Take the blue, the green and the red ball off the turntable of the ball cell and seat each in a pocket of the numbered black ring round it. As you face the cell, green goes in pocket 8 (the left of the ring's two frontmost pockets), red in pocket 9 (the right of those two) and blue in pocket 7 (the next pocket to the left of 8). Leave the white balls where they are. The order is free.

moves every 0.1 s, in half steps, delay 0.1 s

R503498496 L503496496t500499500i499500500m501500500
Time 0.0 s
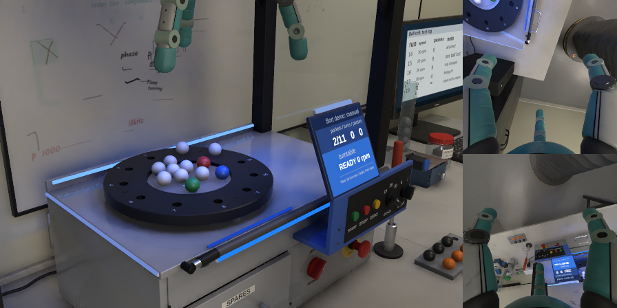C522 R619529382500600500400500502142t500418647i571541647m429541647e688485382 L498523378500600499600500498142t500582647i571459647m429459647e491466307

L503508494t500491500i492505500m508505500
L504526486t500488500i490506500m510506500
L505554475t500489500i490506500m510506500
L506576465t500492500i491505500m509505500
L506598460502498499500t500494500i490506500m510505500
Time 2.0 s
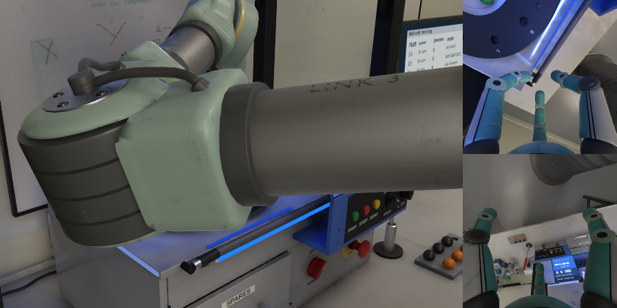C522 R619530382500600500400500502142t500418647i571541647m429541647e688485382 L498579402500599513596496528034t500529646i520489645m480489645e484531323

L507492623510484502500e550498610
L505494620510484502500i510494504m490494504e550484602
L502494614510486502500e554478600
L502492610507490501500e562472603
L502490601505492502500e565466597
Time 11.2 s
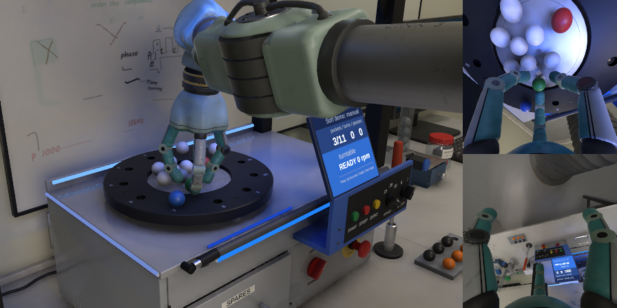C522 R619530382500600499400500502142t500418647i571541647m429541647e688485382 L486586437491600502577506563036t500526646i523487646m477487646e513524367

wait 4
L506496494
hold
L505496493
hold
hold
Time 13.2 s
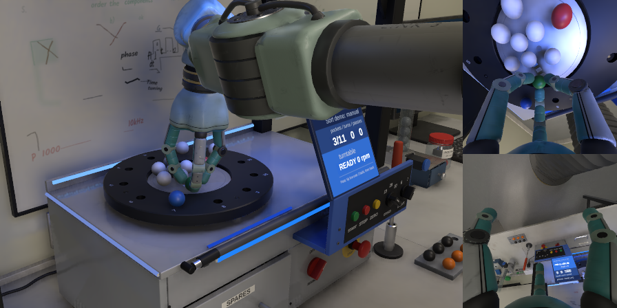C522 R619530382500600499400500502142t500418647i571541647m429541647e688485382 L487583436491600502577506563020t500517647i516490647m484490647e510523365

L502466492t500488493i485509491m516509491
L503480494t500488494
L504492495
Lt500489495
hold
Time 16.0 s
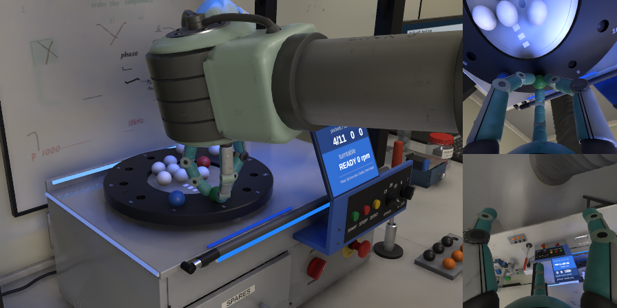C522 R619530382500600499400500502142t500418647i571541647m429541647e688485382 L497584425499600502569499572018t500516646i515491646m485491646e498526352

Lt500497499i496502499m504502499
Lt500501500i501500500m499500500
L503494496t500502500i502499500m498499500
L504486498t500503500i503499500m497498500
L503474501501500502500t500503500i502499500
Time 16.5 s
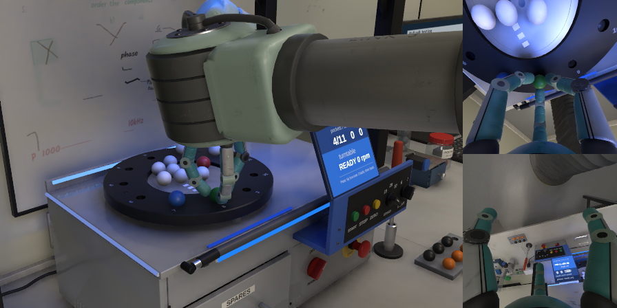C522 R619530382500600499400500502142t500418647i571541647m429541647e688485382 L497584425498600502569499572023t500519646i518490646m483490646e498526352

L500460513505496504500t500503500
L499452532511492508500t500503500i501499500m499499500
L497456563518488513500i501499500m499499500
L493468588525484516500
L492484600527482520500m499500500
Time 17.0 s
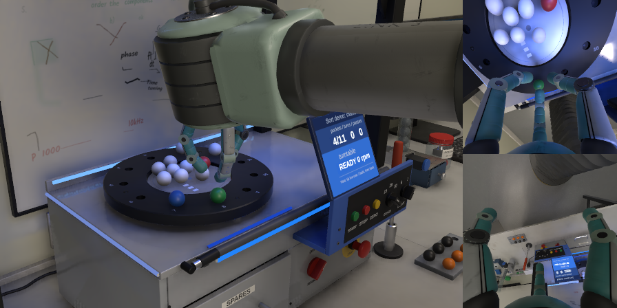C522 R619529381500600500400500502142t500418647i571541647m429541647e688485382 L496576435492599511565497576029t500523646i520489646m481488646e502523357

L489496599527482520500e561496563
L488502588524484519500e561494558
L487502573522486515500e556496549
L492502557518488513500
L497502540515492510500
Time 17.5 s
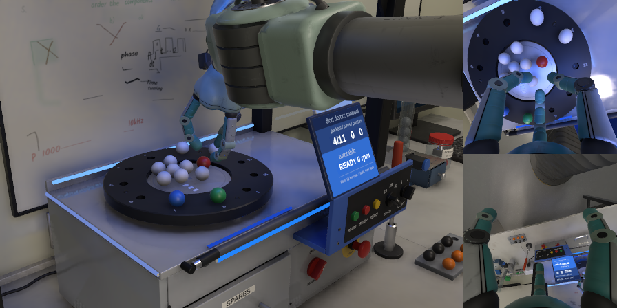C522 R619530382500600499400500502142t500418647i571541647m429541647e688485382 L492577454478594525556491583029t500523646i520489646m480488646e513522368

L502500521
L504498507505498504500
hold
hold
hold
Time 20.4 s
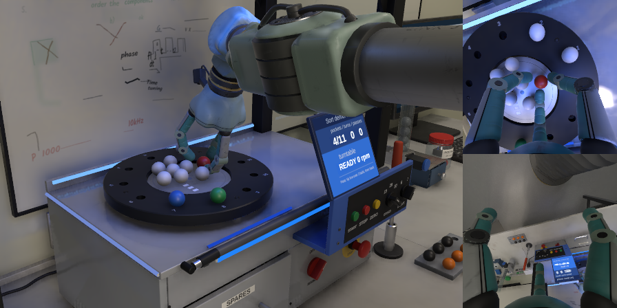C522 R619530382500600499400500502142t500418647i571541647m429541647e688485382 L489585459475593528554489583029t500523646i520489646m480488646e521525373

hold
L505494493
L506494490
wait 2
L503496494
hold
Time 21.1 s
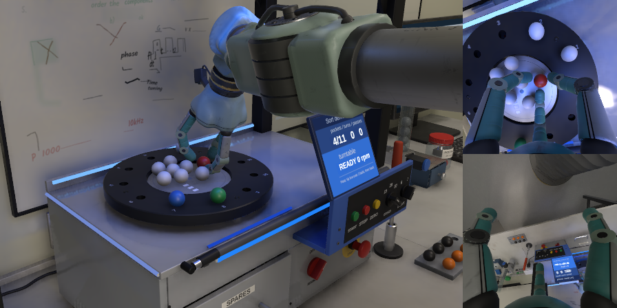C522 R619530382500600499400500502142t500418647i571541647m429541647e688485382 L490585459475593528554489583029t500523646i520489646m480488646e520526372

hold
L505496497
L504498500
hold
hold
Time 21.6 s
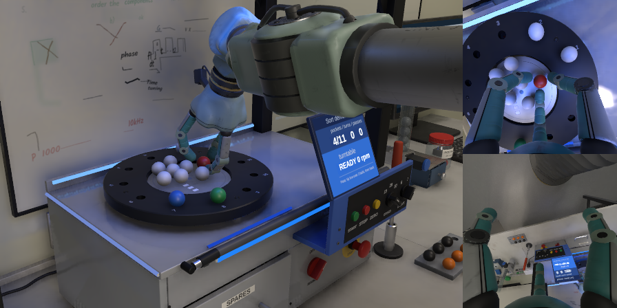C522 R619530382500600499400500502142t500418647i571541647m429541647e688485382 L490585459475593528554489583029t500523646i520489646m480488646e521525373

hold
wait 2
Lt500496500i496502500m504502500
hold
Lt500496500m504502500
Lt500496500i496502500m504502500
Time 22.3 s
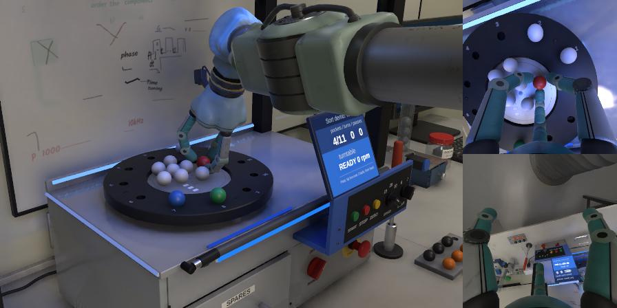C522 R619530382500600499400500502142t500418647i571541647m429541647e688485382 L490585460475593528554489583023t500519646i517490646m483490646e522525374

Lt500496500i496502500m504503500
Lt500498499i497502498m503502498
Lt500494497i491505495m509506495
Lt500489494i485508491m515509491
Lt500488494i485508491m516509491
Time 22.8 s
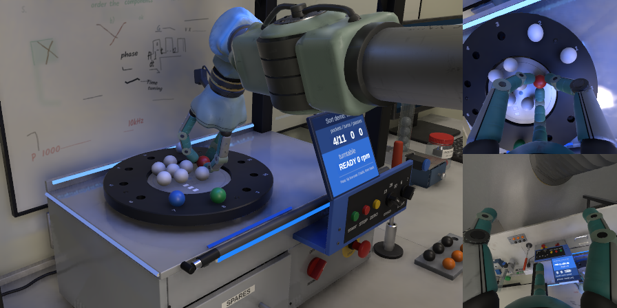C522 R619530382500600499400500502142t500418647i571541647m429541647e688485382 L490585460475593528554490583019t500518646i515492646m485491646e522525374

L505494493
Li486508492
hold
L504490491
L505482493
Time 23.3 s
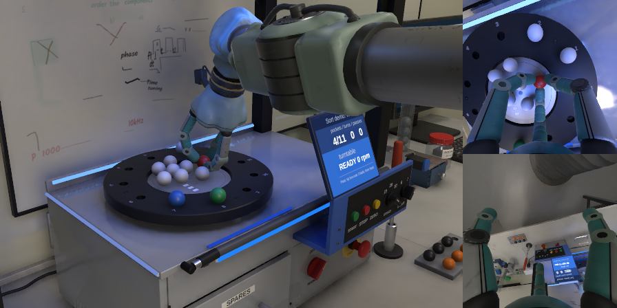C522 R619530382500600499400500502142t500418647i571541647m429541647e688485382 L490585460475593528554489583017t500517646i514492645m485492646e521525373

L507468492
L509454491
L509456488
L508470489
L507486492
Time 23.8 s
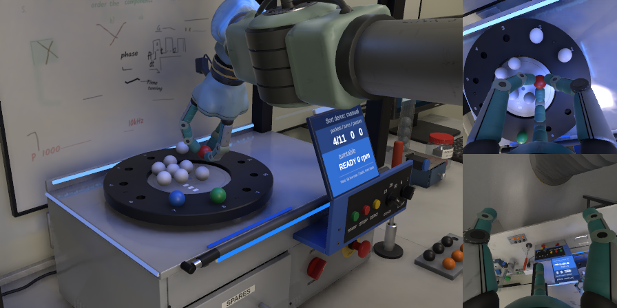C522 R619529382500600499400500502142t500418647i571541647m429541647e688485382 L490579459475593528554490583017t500517646i514492645m485492646e518522371

hold
hold
hold
hold
L521494471492500493500
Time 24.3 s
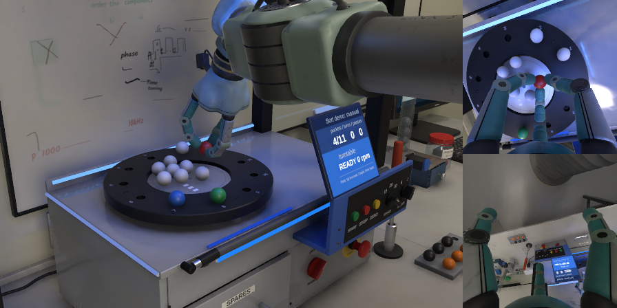C522 R619530382500600499400500502142t500418647i571541647m429541647e688485382 L491578459475593528554490583017t500517646i514492645m485492646e518522371

L539494445485500485500
L555496421477502478500
L565498410472502474500
L568500411470502473500
L565502422472502474500
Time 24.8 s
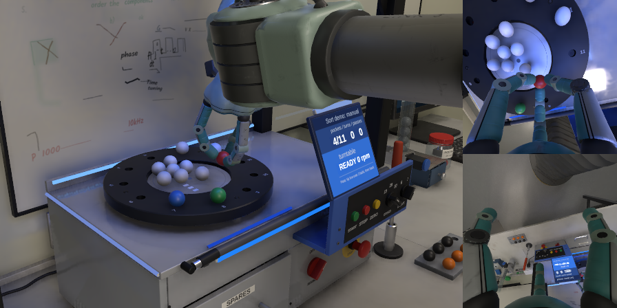C522 R619529382500600499400500502142t500418647i571541647m429541647e688485382 L500578446487598515554494584017t500517646i514492645m485492646e510522366

L550514441480502479500
L532524462486502487500
L518526479
L509520488496500497500
hold
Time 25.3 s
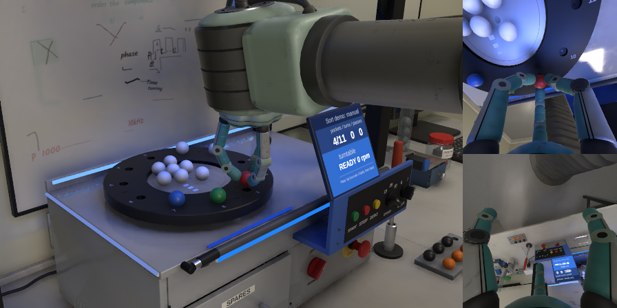C522 R619530382500600499400500502142t500418647i571541647m429541647e688485382 L508583436498600503554498584017t500517646i514492645m485492646e507523362

hold
hold
Li487508493m515508491
hold
L502498499
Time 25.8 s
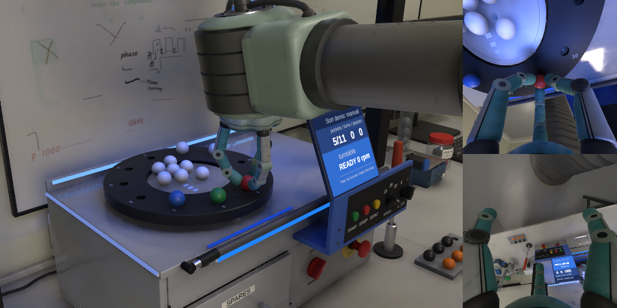C522 R619529382500600500400500502142t500418647i571541647m429541647e688485382 L509584435499600503554498584017t500517646i515492645m486492646e507524362

L501498502
hold
hold
hold
L500498496t500491496i490506495m511506494
Lt500497499i496502499m504502499
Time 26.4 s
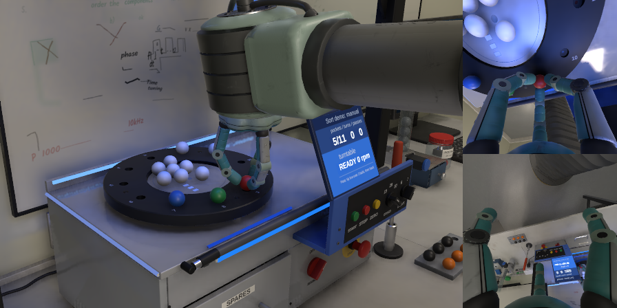C522 R619530382500600499400500502142t500418647i571541647m429541647e688485382 L508584436499600503554498584017t500517646i515492646m486492646e507524363

Lt500501500i501500500m499500500
L500494496t500502500i502499500m498499500
L501486497t500503499i503499499m497499499
L502476495t500504500i503498500m497498500
L508462482t500510500i508495500m491495500
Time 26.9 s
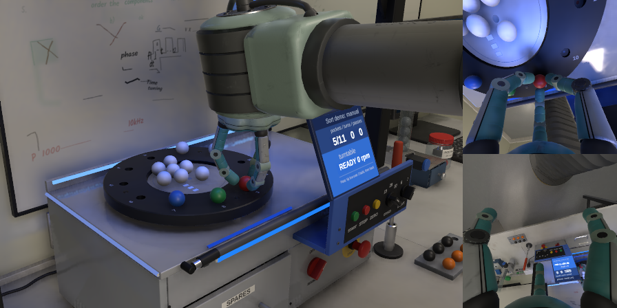C522 R619530382500600499400500502142t500418647i571541647m429541647e688485382 L508584436499600503554498584022t500519646i517491646m484490646e507523363

L516454462t500509501i507495501
L530456434
L540466410m497498501
L544472397i502499500
L543476393i501499500
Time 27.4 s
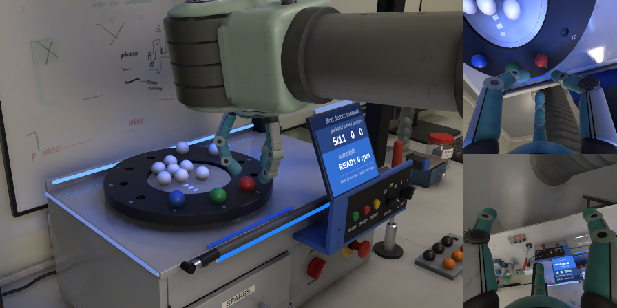C522 R619529382500600499400500502142t500418647i571541647m429541647e688485382 L513576425498600503554498584042t500529647i525486647m475485646e497520351

L540478401
L534478411
L529482428
L524484444
L518490465
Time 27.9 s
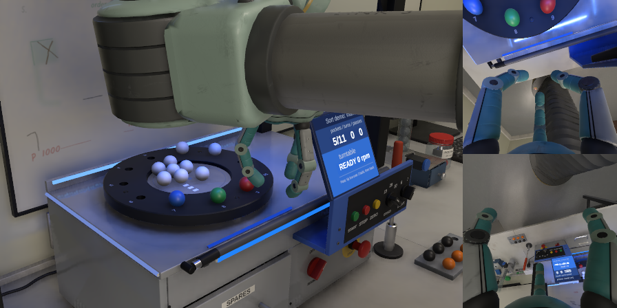C522 R619529382500600499400500502142t500418647i571541647m429541647e688485382 L519572407498600503554498584043t500530647i526485647m474485647e490519341

hold
hold
hold
hold
L503496496
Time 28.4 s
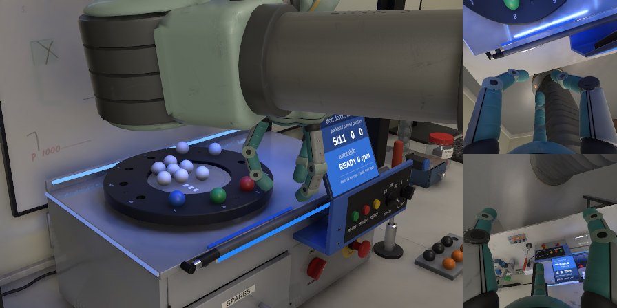C522 R619530382500600499400500502142t500418647i571541647m429541647e688485382 L521571403499600503554498584043t500530647i526485647m474485647e489519339

hold
hold
hold
hold
hold
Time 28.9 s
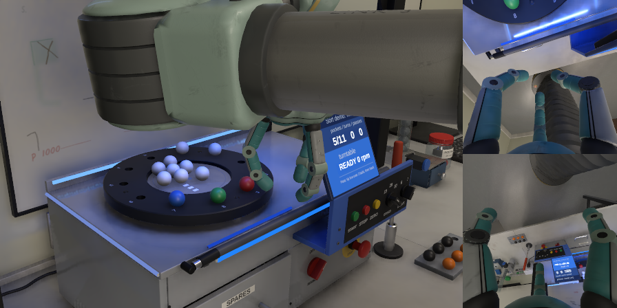C522 R619530382500600499400500502142t500418647i571541647m429541647e688485382 L521571402499600503554498584043t500530647i526485647m474485647e489519339

hold
hold
hold
hold
hold
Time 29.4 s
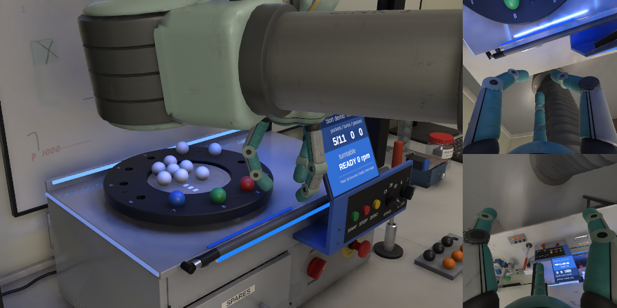C522 R619530382500600499400500502142t500418647i571541647m429541647e688485382 L521571402499600503554498584043t500530647i526485647m474485647e489519339

done
